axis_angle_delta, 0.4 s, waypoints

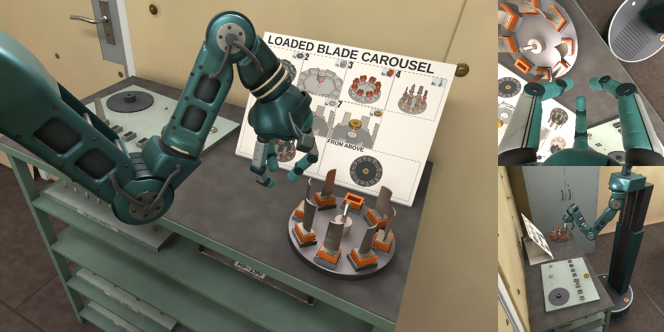R 331 -310 142, 5 -6 -100, -9 99 -6, 30, tips 0 -23 152, 20 12 152, -21 12 153. Base. Camera -165 -396 523, 77 22 -59, 30 -95 4

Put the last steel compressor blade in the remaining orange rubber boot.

position: 6.0 13.3 -1.4; rotation: -0.07 0.07 1.00 23.2; gripper: 3.1; thumb: 0.0 0.0 0.0; index: 0.0 0.0 0.0; middle: 0.0 0.0 0.0
base: 0.0 0.0 0.0
